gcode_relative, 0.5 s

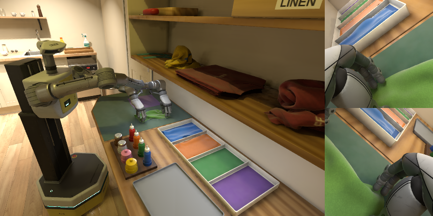R 618 31 19, 0 0 -100, 61 -79 0, 43, tips 14 21 134, 25 80 136, 7 81 135, -11 44 71. L 795 106 18, 1 -2 -100, -52 85 -2, 39, tips 14 -23 134, 25 -79 135, 7 -78 135, -11 -44 71. Base. Camera 796 -1111 699, -2 89 -46, 100 3 2

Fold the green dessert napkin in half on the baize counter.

T1 G91 G1 X-0.4 Y-0.3 Z-6.1 A0.0 B0.0 C0.0 S42.8
T2 G91 G1 X0.1 Y-0.3 Z-4.0 A0.0 B0.0 C0.0 S39.5
T2 M100 (thumb) 0.4 1.3 1.0
